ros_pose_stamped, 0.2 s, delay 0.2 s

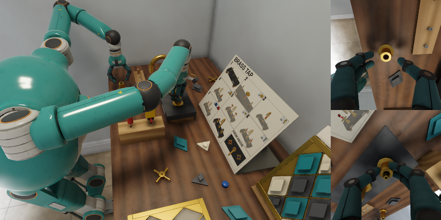R 560 85 108, -2 1 -100, -67 -74 0, 19, tips 0 -20 145, 12 13 146, -12 20 146. L 300 372 68, 0 0 -100, 100 -10 0, 53, tips 0 35 145, 12 -34 146, -12 -34 146. Base. Camera 348 -658 692, 15 74 -65, 98 -21 -2
right_pose: {position: {x: 0.5598, y: 0.0847, z: 0.1077}, orientation: {x: -0.933, y: 0.359, z: 0.011, w: 0.002}}
right_gripper: {position: 0.0194}
right_thumb: {thumb_x: 0.0000, thumb_y: -0.0196, thumb_z: 0.1450}
right_index: {index_x: 0.0115, index_y: 0.0135, index_z: 0.1456}
right_middle: {middle_x: -0.0115, middle_y: 0.0203, middle_z: 0.1460}
left_pose: {position: {x: 0.3000, y: 0.3722, z: 0.0682}, orientation: {x: -0.740, y: -0.673, z: 0.000, w: 0.001}}
left_gripper: {position: 0.0525}
left_thumb: {thumb_x: 0.0000, thumb_y: 0.0352, thumb_z: 0.1450}
left_index: {index_x: 0.0115, index_y: -0.0344, index_z: 0.1464}
left_middle: {middle_x: -0.0115, middle_y: -0.0344, middle_z: 0.1464}
base: {forward: 0.0000, left: 0.0000, turn_left: 0.000}

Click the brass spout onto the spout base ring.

right_pose: {position: {x: 0.5609, y: 0.0845, z: 0.1012}, orientation: {x: -0.933, y: 0.359, z: 0.011, w: 0.002}}
right_gripper: {position: 0.0045}
right_thumb: {thumb_x: 0.0000, thumb_y: 0.0062, thumb_z: 0.1321}
right_index: {index_x: 0.0115, index_y: 0.0003, index_z: 0.1406}
right_middle: {middle_x: -0.0115, middle_y: -0.0038, middle_z: 0.1359}
left_pose: {position: {x: 0.2995, y: 0.3721, z: 0.0681}, orientation: {x: -0.740, y: -0.673, z: 0.000, w: 0.001}}
left_gripper: {position: 0.0523}
left_thumb: {thumb_x: 0.0000, thumb_y: 0.0353, thumb_z: 0.1449}
left_index: {index_x: 0.0115, index_y: -0.0334, index_z: 0.1464}
left_middle: {middle_x: -0.0115, middle_y: -0.0343, middle_z: 0.1464}
base: {forward: 0.0000, left: -0.0001, turn_left: 0.000}
